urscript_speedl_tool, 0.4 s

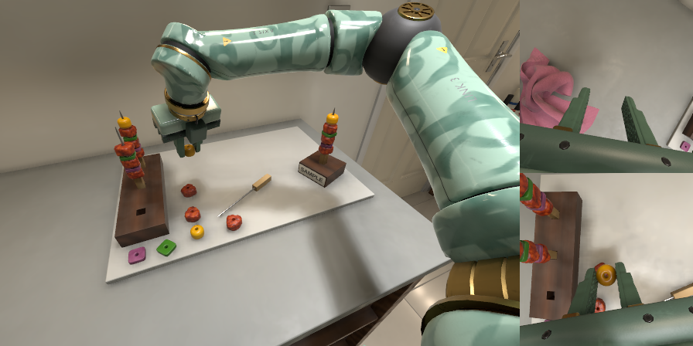R -155 261 413, -25 91 34, 81 0 59, 25. L -548 151 97, -29 90 32, 74 -1 67, 44. Base. Head -37 39. Camera 402, 0 62 78, 100 0 0

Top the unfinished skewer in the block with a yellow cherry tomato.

speedl(in_tool([0.106, -0.176, -0.110, 0.01, 0.00, 0.00]), a=5) # right
rq_move(203) # right
speedl(in_tool([0.000, 0.000, 0.000, 0.00, 0.00, 0.00]), a=5) # left
rq_move(154) # left
set_base([0.000, 0.000, 0.000])
set_head([0.00, 0.00])
